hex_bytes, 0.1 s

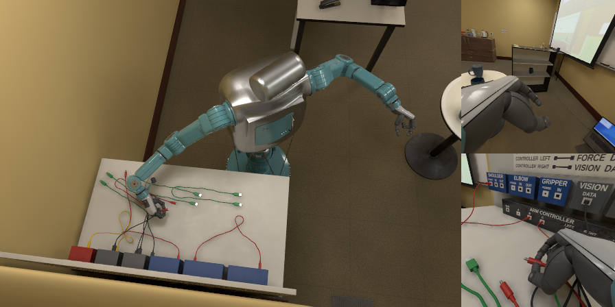R -408 1738 403, 56 83 -3, 8 -9 -99, 1, tips 17 34 107, 19 55 109, 7 46 62. L 761 1549 724, -2 64 -76, -100 0 3, 17, tips 15 -25 124, 15 -69 125, 6 -43 74. Base. Camera 1781, -4 92 38, 100 4 0

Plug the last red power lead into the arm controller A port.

86C84C83E7B17F4877FFF800800800800800800800800800800800800800800800D2D800800800800800800800800800800800800
